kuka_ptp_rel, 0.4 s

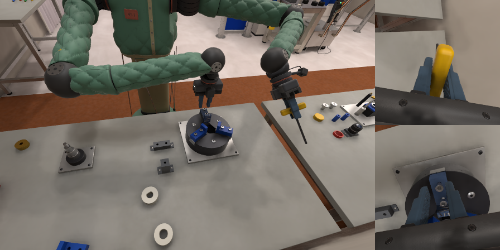R joints 77 2 -84 100 -103 98 -90, 586 280 135, 0 0 -100, -11 99 0, 26. L joints 63 81 -66 120 -146 69 131, 757 569 231, 73 34 -60, 69 -28 67, 17. Torso joints 680. Camera 1131 113 648, -64 12 -76, 11 99 6

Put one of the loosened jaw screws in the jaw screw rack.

R: PTP_REL {A1 -0.80, A2 0.00, A3 -1.11, A4 -0.36, A5 -0.98, A6 -1.04, A7 -0.45}
L: GRIP(0.0)
